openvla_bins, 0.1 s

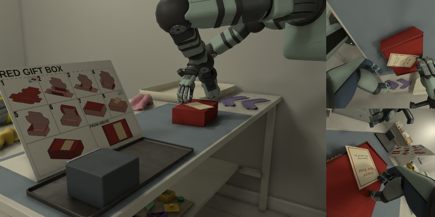R 108 -37 1305, -3 97 23, -52 18 -84, 36, tips 14 17 105, 18 66 106, 3 65 106, -11 66 102. L 174 -75 1149, 11 -11 99, -37 -93 -6, 19, tips 12 -18 104, 12 -63 104, 6 -37 62, -8 -34 55. Base. Camera 1123, 1 -97 -23

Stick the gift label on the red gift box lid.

133 128 126 128 128 128 133 128 128 128 128 128 128 128 128 128 128 128 128 128 124 119 128 128 128 108 128 130 128 128 127 128 128 128 128 128 128 128 128 128 128
